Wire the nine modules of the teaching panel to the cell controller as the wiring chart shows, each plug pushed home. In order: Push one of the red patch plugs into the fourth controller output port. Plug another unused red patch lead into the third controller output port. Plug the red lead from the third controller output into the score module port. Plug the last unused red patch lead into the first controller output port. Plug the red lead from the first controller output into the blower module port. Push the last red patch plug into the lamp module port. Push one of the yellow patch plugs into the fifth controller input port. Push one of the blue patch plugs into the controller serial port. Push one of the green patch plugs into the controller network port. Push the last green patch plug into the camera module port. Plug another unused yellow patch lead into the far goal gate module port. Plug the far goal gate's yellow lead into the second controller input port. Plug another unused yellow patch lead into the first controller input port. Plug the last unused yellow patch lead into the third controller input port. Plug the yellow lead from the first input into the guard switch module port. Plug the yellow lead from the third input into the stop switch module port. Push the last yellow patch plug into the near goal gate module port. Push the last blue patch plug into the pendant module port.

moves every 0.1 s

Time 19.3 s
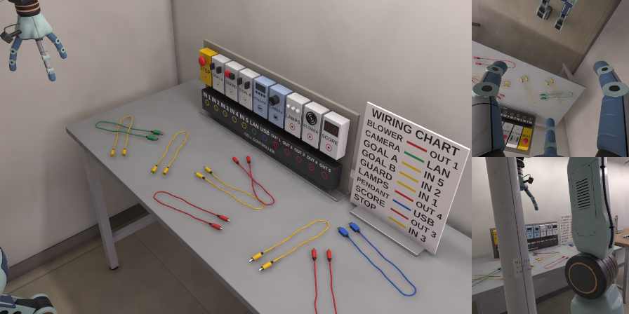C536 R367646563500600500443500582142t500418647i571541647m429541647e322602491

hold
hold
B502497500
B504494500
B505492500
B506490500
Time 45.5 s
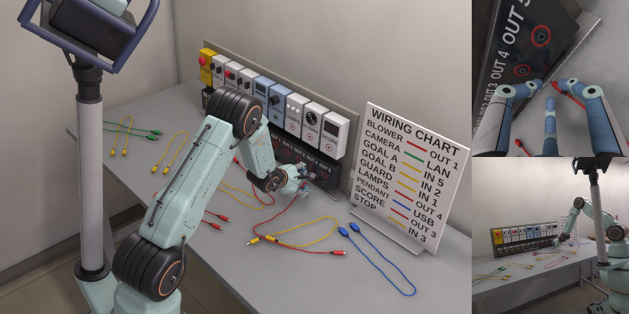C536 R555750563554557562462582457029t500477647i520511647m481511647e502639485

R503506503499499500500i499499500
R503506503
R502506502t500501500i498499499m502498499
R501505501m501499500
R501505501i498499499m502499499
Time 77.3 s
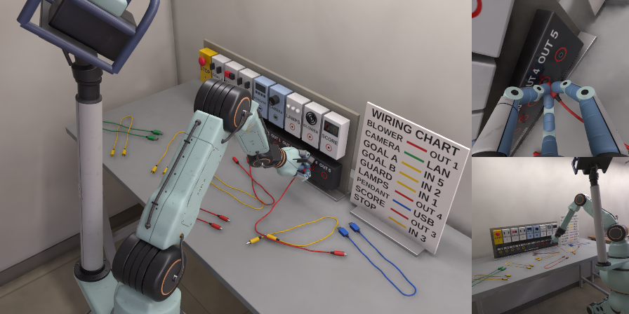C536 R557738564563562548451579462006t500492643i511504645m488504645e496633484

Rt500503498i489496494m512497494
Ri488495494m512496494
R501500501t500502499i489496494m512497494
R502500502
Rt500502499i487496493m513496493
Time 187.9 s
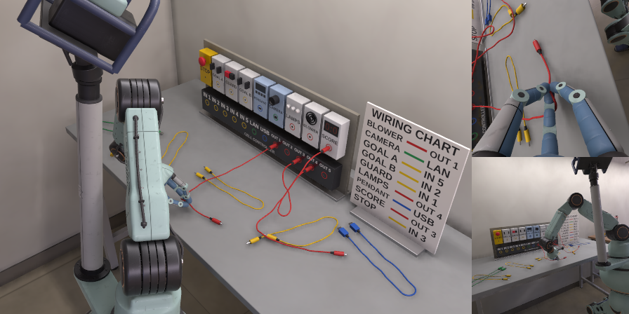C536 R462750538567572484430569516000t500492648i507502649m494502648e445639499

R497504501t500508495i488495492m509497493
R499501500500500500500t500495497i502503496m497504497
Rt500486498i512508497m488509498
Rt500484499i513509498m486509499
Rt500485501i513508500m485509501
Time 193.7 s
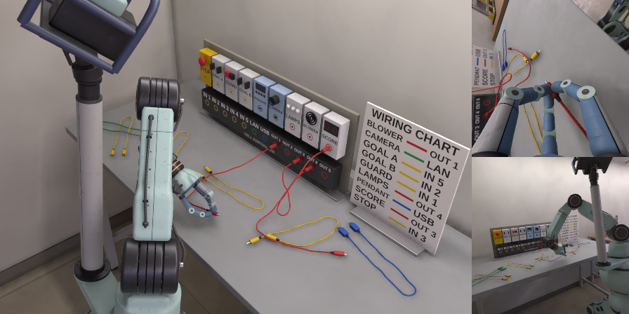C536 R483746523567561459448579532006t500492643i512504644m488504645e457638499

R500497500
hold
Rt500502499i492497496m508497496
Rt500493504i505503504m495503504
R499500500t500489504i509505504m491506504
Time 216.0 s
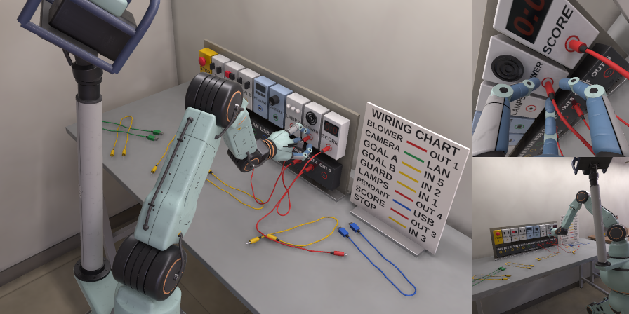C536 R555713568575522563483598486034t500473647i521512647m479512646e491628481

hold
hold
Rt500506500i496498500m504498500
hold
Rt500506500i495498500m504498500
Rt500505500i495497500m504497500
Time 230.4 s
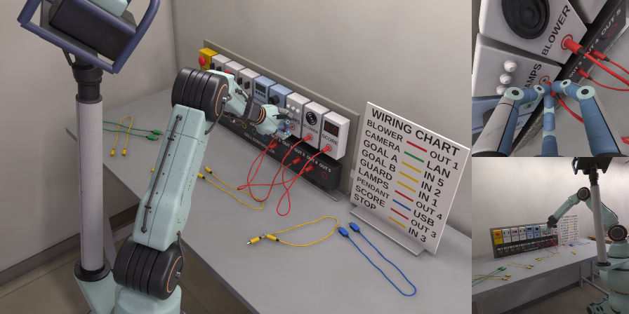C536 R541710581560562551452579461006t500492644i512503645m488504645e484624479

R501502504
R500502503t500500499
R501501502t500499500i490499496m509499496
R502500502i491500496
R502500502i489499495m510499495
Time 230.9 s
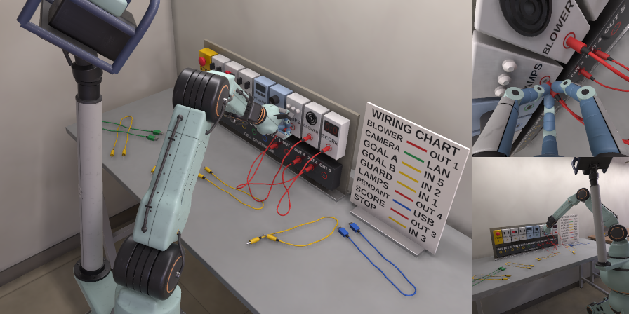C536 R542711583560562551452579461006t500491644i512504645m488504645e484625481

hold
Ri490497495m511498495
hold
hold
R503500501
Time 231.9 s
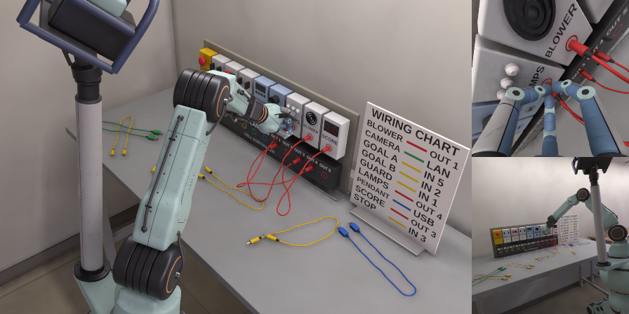C536 R543710583560562551452579461004t500493643i512504645m489505644e485625481

hold
hold
R502501501t500501500
R500500499i488496494m512496494
Rt500501500i496499498m504499498
Rt500499499i501501500m499501500
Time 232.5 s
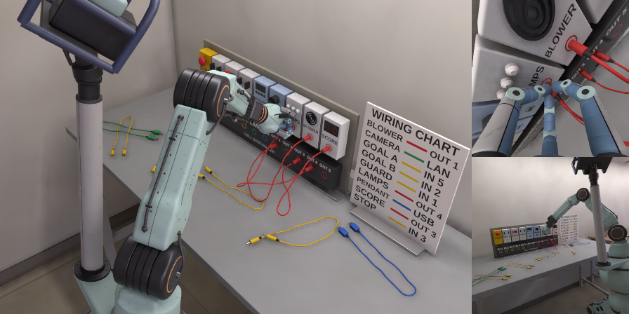C536 R543710583560562551452579461006t500493644i512504645m488505645e485625480

Rt500497499i503502500m497502500
Rt500495500i504503500m496503500
Rt500487502i509507501m491507501
Rt500487503i507507501
Rt500489503
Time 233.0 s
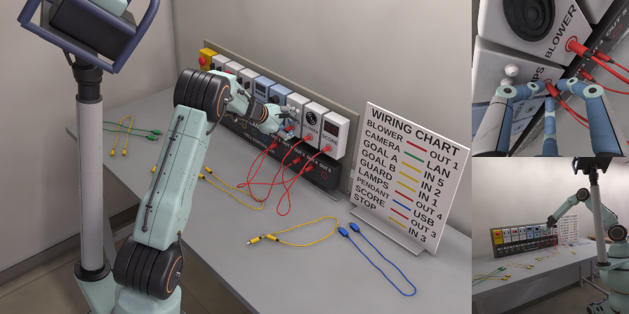C536 R543710583560562551452579461028t500480645i520511646m480511646e485625480

Rt500494502i502502501m498502501
Rt500496501i501501501
R500501500500500499500t500496501
R500502499503500495500t500495501
R500503499507500491500
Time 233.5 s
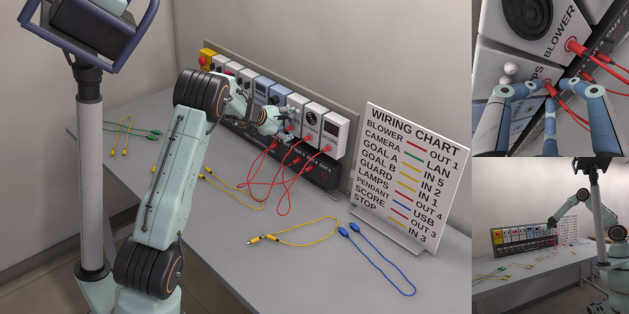C536 R543711582563557553457582464033t500476646i522512647m479512646e484625481

R499504500509500489500t500496501
R498504500510500489500t500496501
R498504500510500489500
R498504500509500489500t500501500
R498504500509500488500
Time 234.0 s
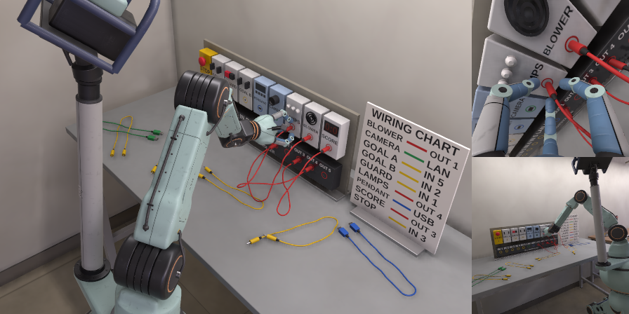C536 R542712582573533561475595479035t500473647i522513647m479512646e484628485

R499504500509500489500t500503500
R499503500506500494500
hold
R500500499500500499500
hold
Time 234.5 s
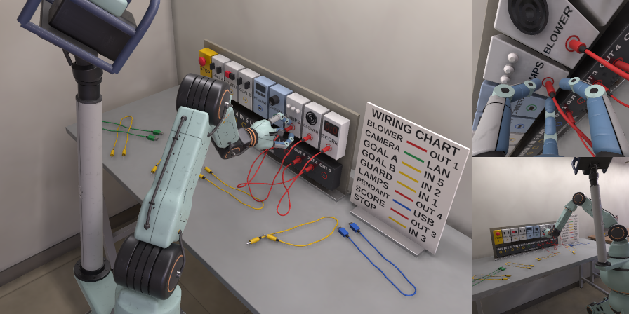C536 R542713582575522563483597486033t500475647i522513647m479512646e485632488

hold
hold
Rt500505500i496497500m504498500
R500501500
Rt500506500i495497500m504498500
Rt500505500i495498500m504497500
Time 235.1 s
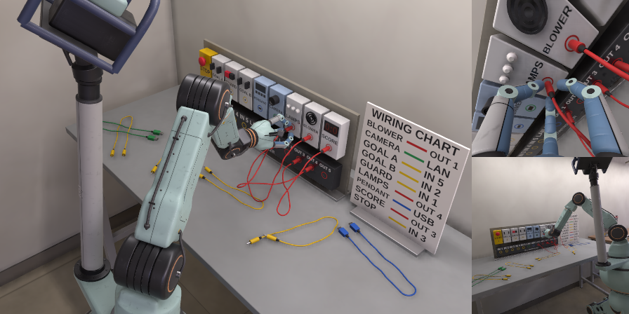C536 R542713582575522563483597486024t500481647i518510647m482510646e485632488

Ri496498500m504497500
Rt500507497i492495496m508495496
Rt500501500i498499500m502499500
hold
Rt500498501i502501501m501500502
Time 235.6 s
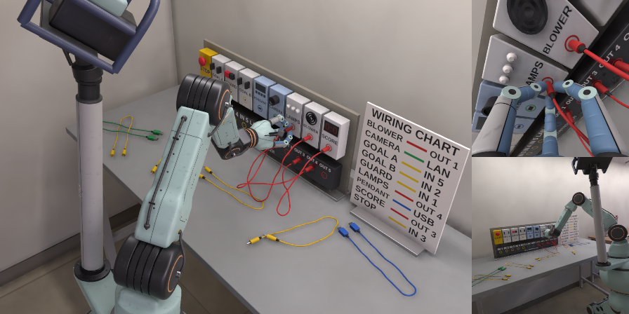C536 R542713582575522563483597486015t500484647i513508647m487508646e485632488

Rm503499501
R501500500m504498500
R503500502m505497500
R504500503m501499500
R504499503t500510496i489493494m512493493
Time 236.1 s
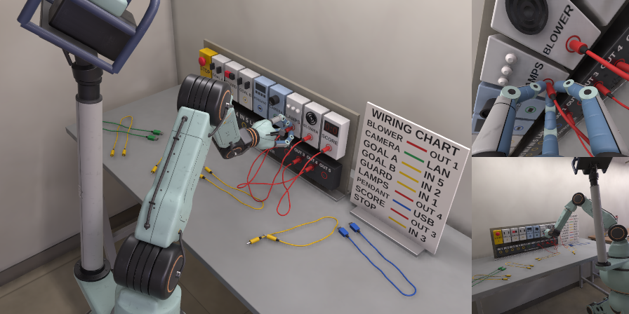C536 R543713583575522563483597485013t500484647i514508646m490506647e485632489

R504499503t500519490i478487485m522487483
R504500503t500521488i475486482m525485479
R504501503t500516491i480489487m521487484
R504501503t500518489i477487484m522486482
R504501503t500520488i475485481m525484479
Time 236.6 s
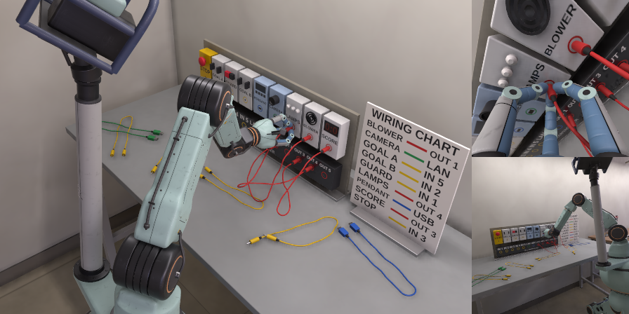C536 R544713584575522563483597486007t500488645i511507644m493505645e485633489

Rt500521487i474485480m526484478
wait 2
R502500501t500520488
R501500499t500515491i479488486m520487485
Rt500505497i492496496m507495495
Rt500499500i501500500m499501500
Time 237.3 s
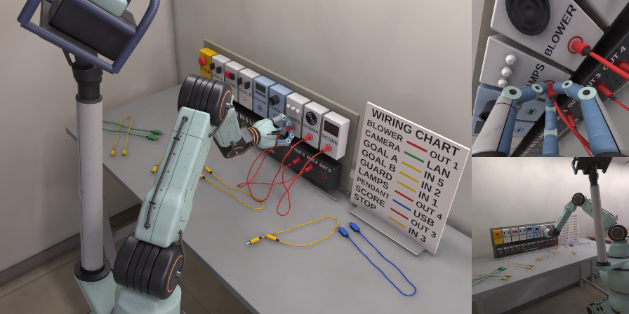C536 R544713584575522563483597485008t500487645i511507645m492506645e485633489

R501500500t500497500i503502500m498502500
Rt500496500i504502500m497502500
hold
Rt500499500i501501500
hold
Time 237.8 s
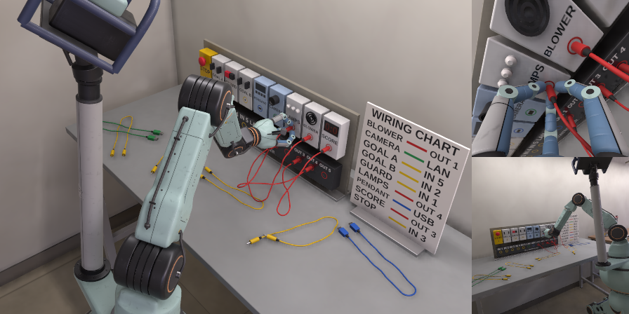C536 R544713584575522563483597486016t500483645i515509645m489508645e486633489

R499500499t500499500i501500500m496502500
R496500497t500497501i502501501m495502501
R492500494m494502501
R491500492t500497502i503501502
R492500493t500498501
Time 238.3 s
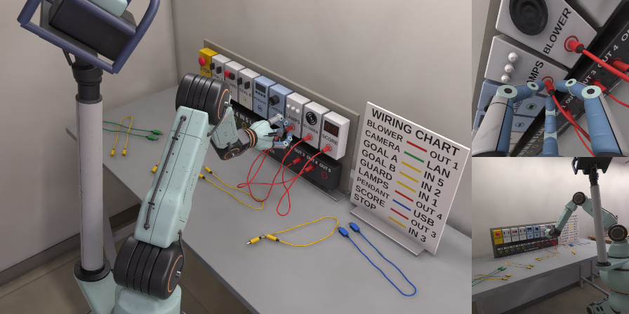C536 R541713581575522563483597486024t500480646i517510646m483510646e484631488

R495501496
R499500499
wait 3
R499500500t500505500i496498500m504498500
R498501500
Ri495498500
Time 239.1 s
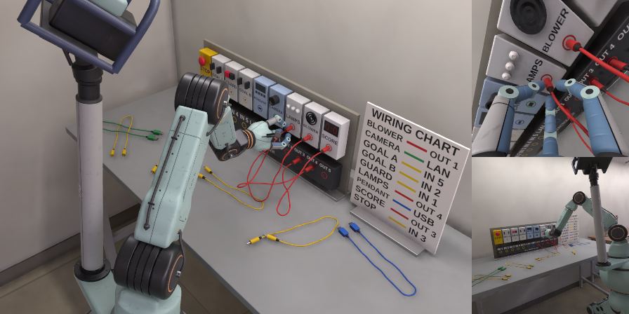C536 R540713580575522563483597486020t500483646i516509647m484509646e484631488

Rt500505500i495497500m504498500
Rt500505500i495497500m504498500
Ri495497500m504498500
Rt500499500i499499500m504498500
R500500501t500499500m504497500
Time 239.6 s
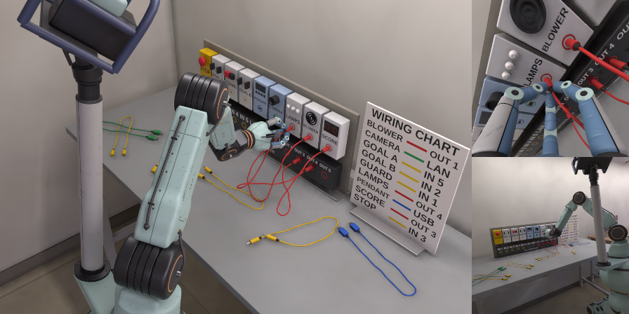C536 R539713580575522563483597486010t500487647i511507648m490506646e484631488

R501500502m504497500
R503500503m504497500
R504500503t500505498i493496497m505497497
R505500504t500506497i491495495m507496495
R506499505
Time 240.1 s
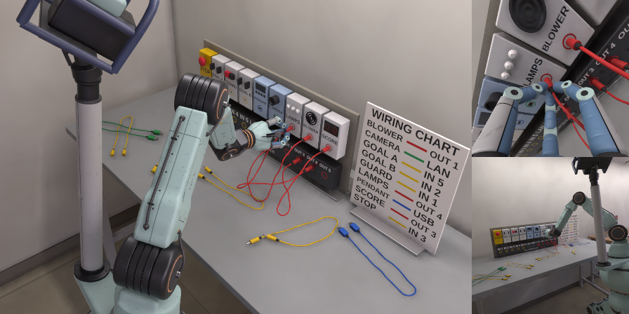C536 R540713581575523563483597485007t500487646i511507647m492505646e484631488

R506499505i491494496m506496496
R507499505
R507500505t500505498i491492496m508496496
Rt500506497i490492494m509495495
Rt500507497i489491494m511495495
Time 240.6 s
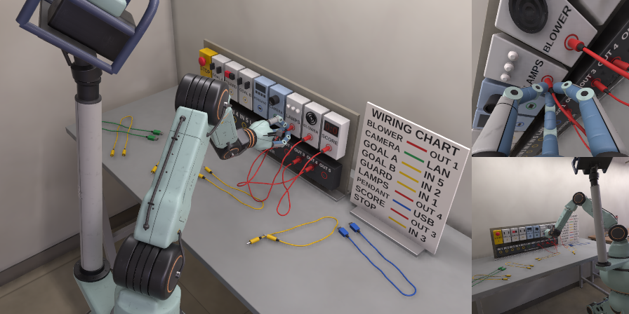C536 R541713582575523563483597485007t500488646i510508647m492504646e484632488

Ri488491493m512495494
Rt500508496i487490493m513494493
Rt500509496i486489492m514494492
Rt500510495i485489491m515493491
Rt500511495i484488490m516493491
R506500505t500512494i483488489m516492490
R507500505
R507500505
Rt500512494i482486488m518492489
R507500505t500514493i481487488m518490488
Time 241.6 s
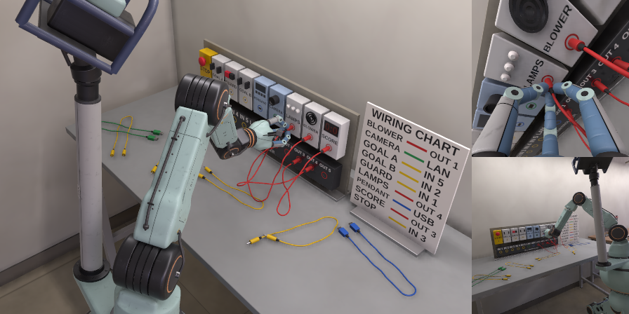C536 R541713582575523562483597485006t500489646i510508646m492504645e484632488

Rt500515492i480486486m519489487
Rt500515491i479486485m520488486
Rt500516491i478485485m521488485
R506500504
R503500501
R499500498
R499501498t500514492i481487487m519490487
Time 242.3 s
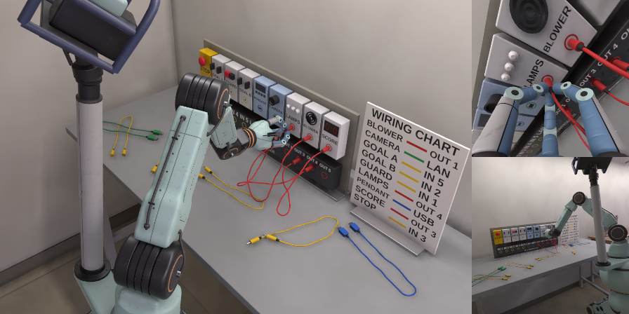C536 R540713582575523563483597485004t500488646i509507646m493503645e484631488

Rt500511494i486490491m514493492
R500500499m513494492
Rt500509495i489492493m510495494
Rt500505498i494495497m505498498
hold
Rt500505498
Rt500502498i497497497m501501498
R501500501t500495499i505501499m493505500
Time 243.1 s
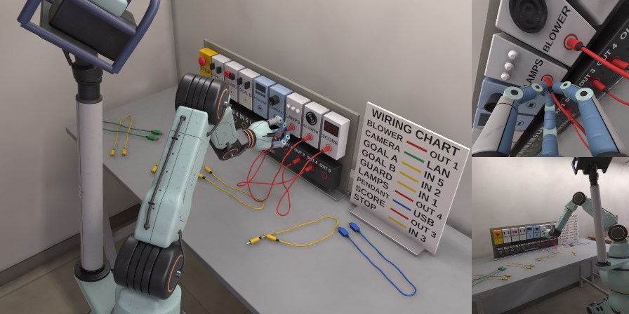C536 R540713581575522563483597485007t500486647i510507646m492503645e484631488

Rt500491500i510504500m488508501
R500500500t500490501i510505501m488508502
Rt500494501i508504501
Rt500498500
Ri501501500m499501500
hold
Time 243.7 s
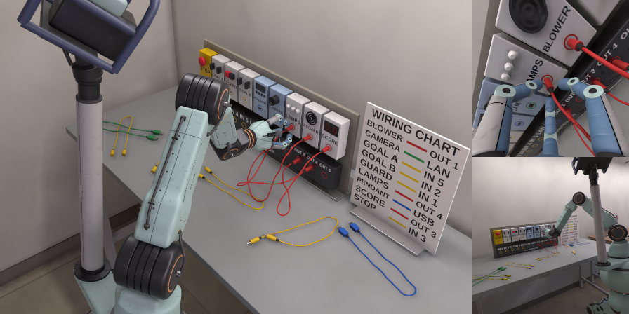C536 R540713582575522563483597486030t500477647i520512647m480512647e484631488

R500499500
R498494498
R495487494
R491481490497498500500
R488479487494496501500t500501499i498499499m502499499
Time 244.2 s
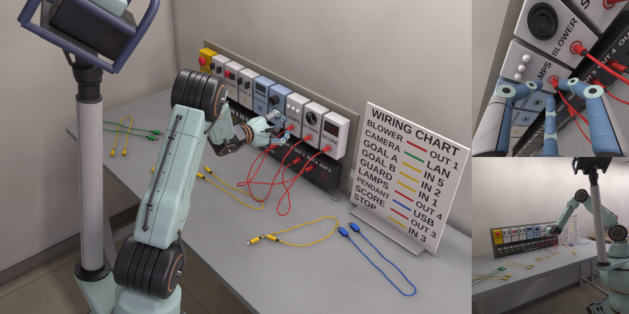C536 R537707578573524563483597482030t500477647i520512647m480512647e483627484

R490483486491494501500t500501500i499499500m501499500
R493490487488492500500t500501500
R494494487486491500500t500504499i495497498m505497498
R495495487486490500500t500499500i499500500m501500500
R495495486487489500500t500500501
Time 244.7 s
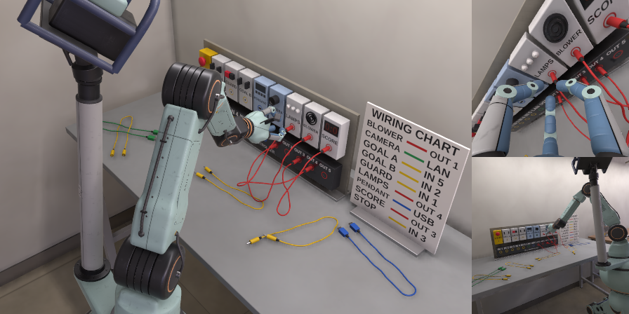C536 R533702571563540567488590458024t500479646i517510646m483510646e481617470

R495496486487489500500t500499501i501500501m499500501
R494496488488489500500t500504499i496497498m504497498
R494496488488488499500t500501500i500499500m500499500
R495496487488488499500
R495497486489487499500t500499500i501501501m499501501
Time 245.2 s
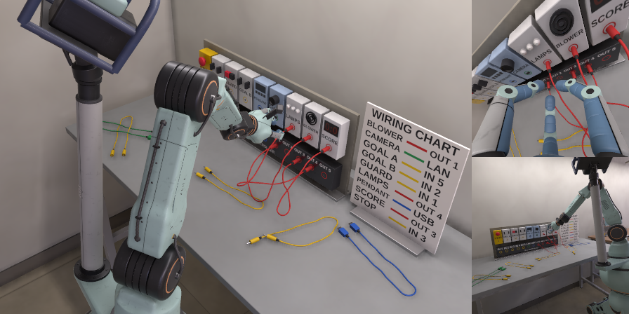C536 R530701564548554569502578437023t500480647i517509646m483509646e479611459

R496498485489487500500
R497501483489488500500t500501500
R499505479489488500500t500504499i496498498m504498498
R501510475488488500500t500502500i499499500m501500500
R502512472488487501500t500502499i496498499m504498499
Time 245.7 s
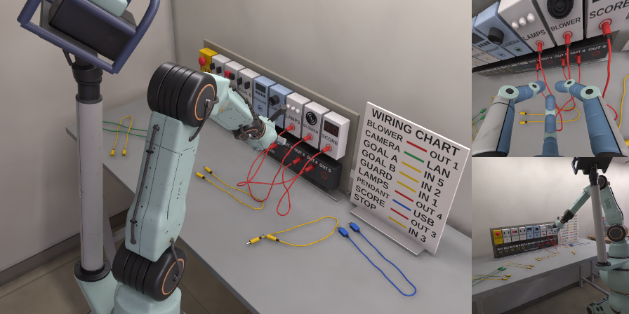C536 R528703552532568566519563425019t500482646i515509646m485509646e478608450

R502514470488487502500t500499501i502501501m498501501
R502516468488486502500t500502499i497498499m503498499
R503516469488486503500t500498501i502501501m498501501
R504516468489486504500t500502499i497498499m503498499
R505516467490486505500t500499501i502501501m498501501
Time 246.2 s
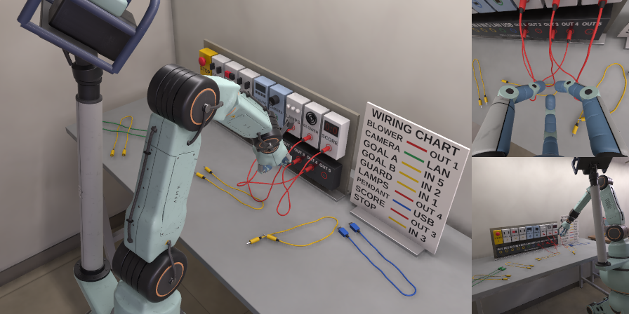C536 R529712535512582556537549421017t500483646i514508646m486508646e479607446

R504516467492486506500t500503499i497498499m503498499
R504517469493486507500t500505498i493496497m507496497
R505518472494486507500t500499501i501501501m499501501
R505519477495485508500t500501500i498499500m501499500
R506519480496485509500t500498501i504502502m496502502
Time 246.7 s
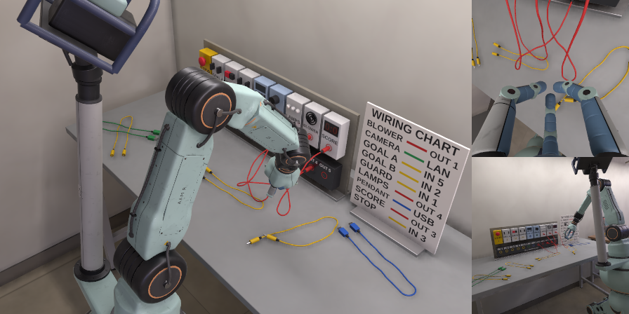C536 R530721519486587547551546428013t500484646i512507646m488507645e487609448

R506519482498486509500t500499501
R506518483500486510500t500499501
R506517483502486510500
R506518484503486511500
R505518486504487511500
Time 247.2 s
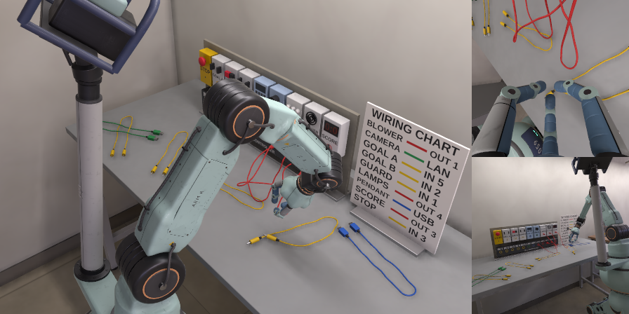C536 R533731510458581541559559444016t500483647i514508646m486508646e503618453

R505518487505488511500
R504519486506488511500
R504519486507489511500
R505520487508490510500
R504523489507493508500
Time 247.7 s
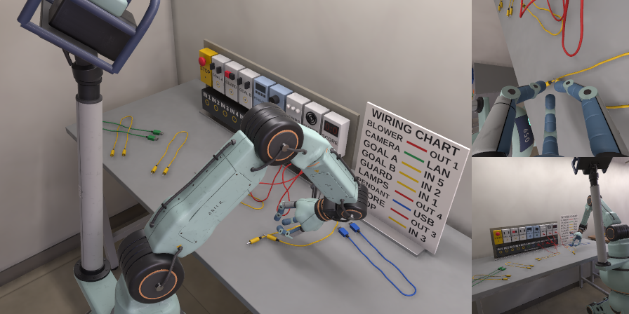C536 R535741503435565540555576465016t500483647i514508646m486508646e521633456

R502524493504495505500
R501521496502498503500
R500517499
R500509501500500500500
hold
